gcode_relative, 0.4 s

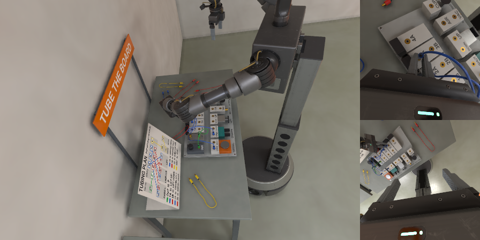R 381 -67 1402, 0 0 -100, 0 -100 0, 110. L 502 204 943, -27 -60 -76, -91 41 0, 11. Base. Camera -26 1034 2083, 39 -51 -77, -89 -41 -18

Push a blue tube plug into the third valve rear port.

T2 G91 G1 X-0.1 Y-1.3 Z-1.8 A-0.6 B0.3 C0.0 S0.0
